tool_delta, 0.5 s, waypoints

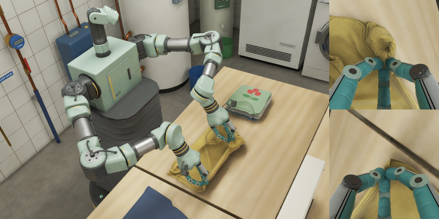R 52 1035 761, 47 83 -29, -68 56 48, 2, tips 0 -7 148, 8 7 147, -8 5 147. L 179 1015 959, 45 85 -27, 70 -52 -49, 2, tips 0 10 148, 7 -5 148, -7 -4 148. Base. Camera 1900, -6 65 75, 100 9 0

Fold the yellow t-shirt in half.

R499504499503500500498t500514492i486490491m514491491 L501496498497501499499t500486493i482511488m515509490 B500500500
